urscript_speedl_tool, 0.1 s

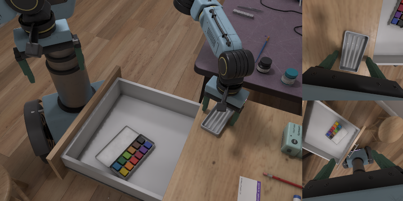R -231 451 469, 0 100 0, -93 0 -37, 110. L 213 656 490, 0 100 0, -81 0 59, 85. Camera 810, 0 77 64, 100 0 0

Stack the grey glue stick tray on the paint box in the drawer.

speedl(in_tool([0.000, 0.000, 0.000, 0.00, 0.00, 0.00]), a=5) # right
rq_move(0) # right
speedl(in_tool([0.000, 0.000, 0.005, 0.00, 0.00, 0.00]), a=5) # left
rq_move(144) # left
